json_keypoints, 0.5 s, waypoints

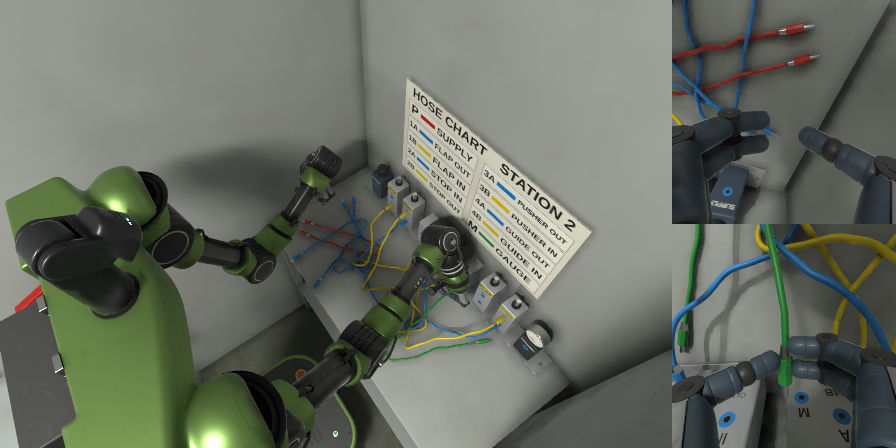R 650 -96 81, 0 0 -100, -4 100 0, 6, tips 0 -12 127, 12 11 130, -12 12 130. L 515 400 133, 0 0 -100, -26 97 0, 24, tips 0 21 130, 12 -20 131, -12 -20 131. Base. Camera 212 -380 1277, 22 48 -85, 83 -54 -10
{"right": {"points": [650.7, -95.1, 201.3, 650.7, -108.7, 81.4, 649.6, -82.3, 81.3], "thumb": [0.0, -11.6, 127.5], "index": [11.5, 11.5, 129.9], "middle": [-11.5, 12.5, 129.7]}, "left": {"points": [514.6, 400.3, 253.5, 508.9, 421.1, 133.4, 520.2, 379.0, 133.5], "thumb": [0.0, 20.9, 129.5], "index": [11.5, -19.9, 130.6], "middle": [-11.5, -19.8, 130.8]}, "base": [0.0, 0.0, 0.000]}

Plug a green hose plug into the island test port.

{"right": {"points": [668.6, -78.0, 180.0, 669.4, -88.2, 60.0, 668.4, -68.3, 60.0], "thumb": [0.0, -7.8, 125.7], "index": [11.5, 8.3, 128.2], "middle": [-11.5, 8.2, 127.7]}, "left": {"points": [514.8, 399.4, 253.7, 509.2, 420.6, 133.7, 520.0, 378.1, 133.8], "thumb": [0.0, 19.9, 128.9], "index": [11.5, -19.5, 130.5], "middle": [-11.5, -18.8, 130.6]}, "base": [0.0, -0.2, 0.000]}
